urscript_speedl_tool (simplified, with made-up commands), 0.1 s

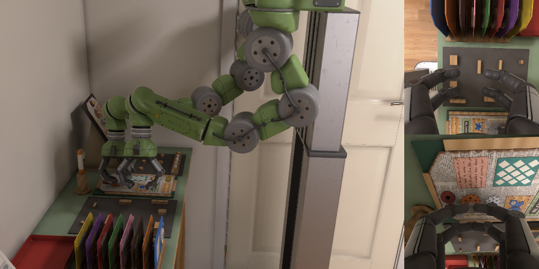R -277 708 1329, -1 97 -26, 100 0 -4, 5, tips 18 -11 131, 18 10 131, -18 6 129, -18 -6 129. L -168 623 1139, -1 95 -31, -100 0 4, 37, tips 18 27 130, 18 -26 131, -18 -26 131, -18 26 131. Base. Camera 727, 1 37 93, 100 -2 0

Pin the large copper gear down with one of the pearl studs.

right: speedl(in_tool([0.001, 0.000, 0.006, 0.00, 0.00, 0.00]), a=5)
right: rq_move(255)
right: set_thumb([0.000, 0.000, 0.000])
right: set_index([0.000, 0.000, 0.000])
right: set_middle([0.000, 0.000, 0.000])
right: set_ring([0.000, 0.000, 0.000])
left: speedl(in_tool([0.000, 0.000, 0.000, 0.00, 0.00, 0.00]), a=5)
left: rq_move(180)
left: set_thumb([0.000, 0.000, 0.000])
left: set_index([0.000, 0.000, 0.000])
left: set_middle([0.000, 0.000, 0.000])
left: set_ring([0.000, 0.000, 0.000])
set_base([0.000, 0.000, 0.00])
